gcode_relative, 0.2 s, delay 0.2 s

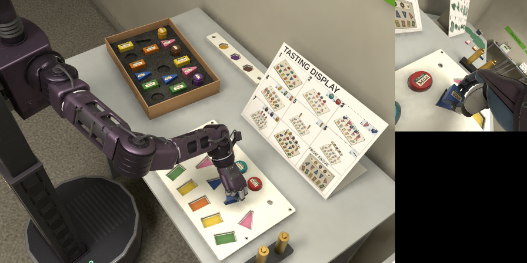R 309 -606 51, 0 1 -100, -17 -99 -1, 22, tips 13 22 104, 21 58 105, 6 55 104, -8 36 47, -18 35 43. Base. Camera -200 -978 1119, 43 45 -78, 73 -69 0

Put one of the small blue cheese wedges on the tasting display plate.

G91 G1 X-0.1 Y0.0 Z-1.0 A0.0 B0.0 C0.0 S7.2
